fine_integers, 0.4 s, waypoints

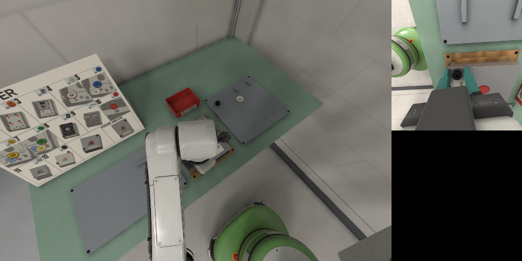R 579 94 54, 0 0 -100, 99 12 0, 34. Base. Head -34 64. Camera 493 160 541, 36 -25 -90, -57 -82 0
57938,9445,5368,-20867,-23483,5,3409,0,0,0,-6019,11190

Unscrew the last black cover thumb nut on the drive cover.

57970,9477,5380,-26136,-17408,1,3409,-2,-1,1,-6017,11190
